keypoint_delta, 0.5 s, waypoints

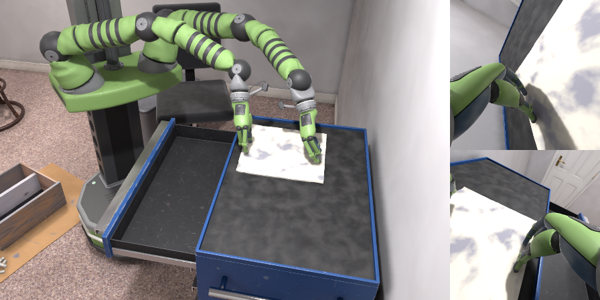R 81 858 1173, 18 98 0, -21 4 -98, 27, tips 17 10 146, 15 72 144, 7 33 78. L 313 858 1120, 46 88 -7, 20 -3 98, 28, tips 16 -9 146, 15 -72 144, 6 -33 79. Camera 1835, 0 60 80, 100 0 0

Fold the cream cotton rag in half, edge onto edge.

R500503499498499497501499506t498505500i500496500m500500502 L500503500497500483504499517t498495500i500505500m501500502
